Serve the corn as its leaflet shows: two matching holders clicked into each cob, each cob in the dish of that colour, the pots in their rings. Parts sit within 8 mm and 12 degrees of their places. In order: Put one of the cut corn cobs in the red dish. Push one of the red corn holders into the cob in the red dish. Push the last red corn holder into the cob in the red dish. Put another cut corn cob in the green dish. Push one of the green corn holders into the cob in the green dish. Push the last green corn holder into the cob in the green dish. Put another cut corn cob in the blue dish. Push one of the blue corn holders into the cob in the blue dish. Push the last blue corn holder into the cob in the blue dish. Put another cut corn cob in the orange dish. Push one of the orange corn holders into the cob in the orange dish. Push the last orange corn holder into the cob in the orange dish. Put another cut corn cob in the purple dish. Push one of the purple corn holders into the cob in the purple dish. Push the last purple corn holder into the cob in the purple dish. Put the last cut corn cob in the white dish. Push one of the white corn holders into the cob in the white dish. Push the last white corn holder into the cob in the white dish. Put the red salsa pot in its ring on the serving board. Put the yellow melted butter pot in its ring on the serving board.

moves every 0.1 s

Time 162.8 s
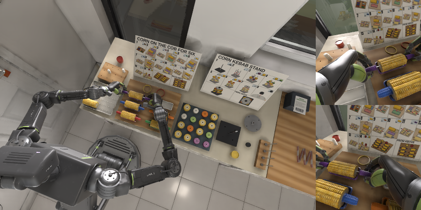C575 R478780334445581520535501594009t516535624i524561626m506556625r489543556l478542551e514737226 L435779347551585485472500404012t515466624i524438625m506440625r490457556l478458551e329738318

R494499501 L503499498
R493499501 L504499498
R493498501 L504499498
L503499498500501500500
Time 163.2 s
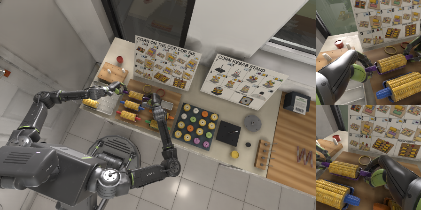C575 R477780334445582520535501594009t515535624i524560626m506556626r489543556l478542551e513737227 L437779347551585485472500404012t514466624i524439625m506440625r490457556l478458551e330739318

L502499498
R497499500
hold
hold
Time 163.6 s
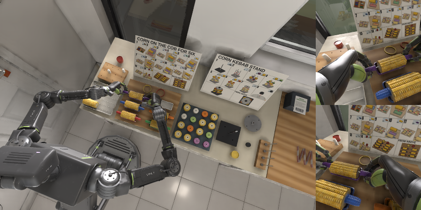C575 R477780334446582520535501594009t515535624i524560626m506556626r489543556l478542551e513737227 L437779347551585485472500404012t514466624i524439625m506440625r490457556l478458551e330739318

R498499500t502505498i499495498m500499499
R499499500t500499500i500499500m500499500
R500499499t500498500i500502500m500502500
R502499498t500496500i500505500m500505500
